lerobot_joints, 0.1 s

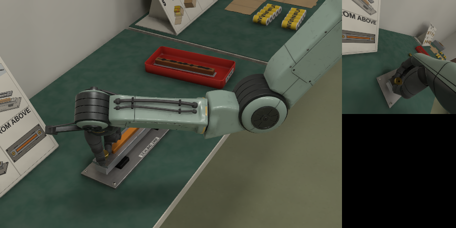R joints -53 32 68 -38 -101 88, 540 404 922, 0 0 -100, 75 -66 0, 19, tips 20 37 148, 31 75 150, 8 75 150, -13 52 68. Torso joints 740. Camera -263 870 1737, 60 -52 -61, -68 -74 -4
{"j1.pos": -53.1, "j2.pos": 32.0, "j3.pos": 67.9, "j4.pos": -37.8, "j5.pos": -100.6, "j6.pos": 87.6, "grip.pos": 17, "thumb_x.pos": 19.8, "thumb_y.pos": 36.6, "thumb_z.pos": 148.3, "index_x.pos": 30.5, "index_y.pos": 74.9, "index_z.pos": 149.6, "middle_x.pos": 7.7, "middle_y.pos": 75.0, "middle_z.pos": 149.9, "ring_x.pos": -13.4, "ring_y.pos": 52.1, "ring_z.pos": 67.5, "t1.pos": 739.7}

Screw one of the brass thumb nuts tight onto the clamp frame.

{"j1.pos": -53.1, "j2.pos": 32.0, "j3.pos": 68.0, "j4.pos": -37.8, "j5.pos": -100.7, "j6.pos": 87.6, "grip.pos": 20, "thumb_x.pos": 19.6, "thumb_y.pos": 34.3, "thumb_z.pos": 148.0, "index_x.pos": 30.5, "index_y.pos": 76.1, "index_z.pos": 149.6, "middle_x.pos": 7.7, "middle_y.pos": 76.9, "middle_z.pos": 149.8, "ring_x.pos": -13.4, "ring_y.pos": 51.4, "ring_z.pos": 67.5, "t1.pos": 739.7}
